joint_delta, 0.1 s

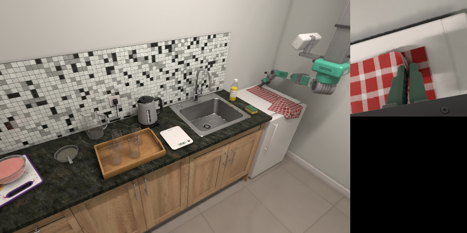R joints 46 75 -88 35 94 -51 -15, 701 -299 873, 50 10 -86, 0 -99 -12, 5. Torso joints 155. Base. Camera -566 1566 1837, 72 -41 -57, -50 -87 -1

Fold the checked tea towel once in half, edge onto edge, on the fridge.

R499499500498500500499511
